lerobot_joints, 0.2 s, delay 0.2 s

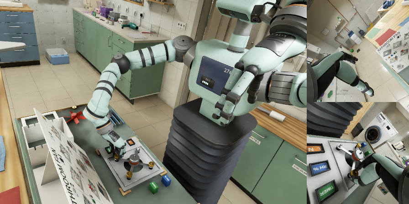R joints 64 43 -75 75 136 -73 -61, 464 -114 906, 0 -1 -100, -36 93 -1, 7, tips 12 26 104, 13 54 105, 6 38 53. L joints 106 75 -62 90 124 -110 76, 510 267 1369, 0 0 -100, -100 0 0, 81, tips 13 10 103, 18 -89 104, 3 -90 105. Torso joints 336. Base. Camera 797 367 1512, -62 -60 -51, -75 65 14
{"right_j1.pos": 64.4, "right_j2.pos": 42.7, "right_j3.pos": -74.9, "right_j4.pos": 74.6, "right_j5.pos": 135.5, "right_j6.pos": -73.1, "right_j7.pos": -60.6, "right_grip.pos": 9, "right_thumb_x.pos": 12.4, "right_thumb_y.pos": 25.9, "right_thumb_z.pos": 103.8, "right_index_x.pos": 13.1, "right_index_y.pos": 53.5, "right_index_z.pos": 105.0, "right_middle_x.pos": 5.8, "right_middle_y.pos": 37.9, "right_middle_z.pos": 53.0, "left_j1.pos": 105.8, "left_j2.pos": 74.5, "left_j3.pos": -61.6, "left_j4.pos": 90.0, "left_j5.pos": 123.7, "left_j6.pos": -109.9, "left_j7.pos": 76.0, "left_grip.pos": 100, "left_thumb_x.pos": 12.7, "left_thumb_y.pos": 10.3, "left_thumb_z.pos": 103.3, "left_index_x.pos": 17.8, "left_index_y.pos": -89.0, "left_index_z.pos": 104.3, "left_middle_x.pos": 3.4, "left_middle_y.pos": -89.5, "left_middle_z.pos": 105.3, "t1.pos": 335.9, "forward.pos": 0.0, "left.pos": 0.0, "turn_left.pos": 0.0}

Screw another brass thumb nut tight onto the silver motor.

{"right_j1.pos": 63.3, "right_j2.pos": 50.7, "right_j3.pos": -78.7, "right_j4.pos": 88.7, "right_j5.pos": 117.1, "right_j6.pos": -48.1, "right_j7.pos": -35.1, "right_grip.pos": 0, "right_thumb_x.pos": 14.7, "right_thumb_y.pos": 40.1, "right_thumb_z.pos": 99.0, "right_index_x.pos": 15.1, "right_index_y.pos": 39.5, "right_index_z.pos": 100.5, "right_middle_x.pos": 5.8, "right_middle_y.pos": 38.0, "right_middle_z.pos": 53.0, "left_j1.pos": 105.9, "left_j2.pos": 74.4, "left_j3.pos": -61.6, "left_j4.pos": 89.9, "left_j5.pos": 123.6, "left_j6.pos": -109.9, "left_j7.pos": 76.0, "left_grip.pos": 100, "left_thumb_x.pos": 12.7, "left_thumb_y.pos": 10.3, "left_thumb_z.pos": 103.3, "left_index_x.pos": 17.8, "left_index_y.pos": -89.0, "left_index_z.pos": 104.3, "left_middle_x.pos": 3.4, "left_middle_y.pos": -89.5, "left_middle_z.pos": 105.2, "t1.pos": 335.9, "forward.pos": 0.0, "left.pos": 0.0, "turn_left.pos": 0.0}
